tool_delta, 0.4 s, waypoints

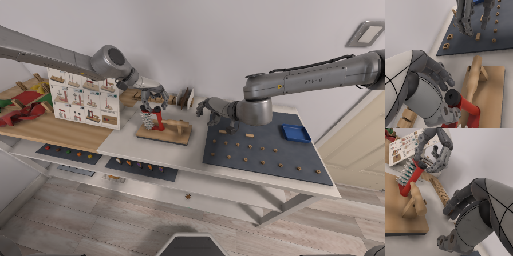R 54 397 440, -28 91 31, -62 -42 66, 40, tips 14 23 134, 26 79 135, 7 79 136, -11 43 71. L -154 369 482, 0 100 -1, -87 -1 -49, 40, tips 14 -23 134, 26 -79 136, 7 -79 135, -11 -43 71. Base. Head 0 46. Camera 531, 0 72 70, 100 0 0

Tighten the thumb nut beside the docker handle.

R499500500500500500501t500499500r500500500 L500500502501499473501t500501500i500500499r500500500 B500500500 E500500
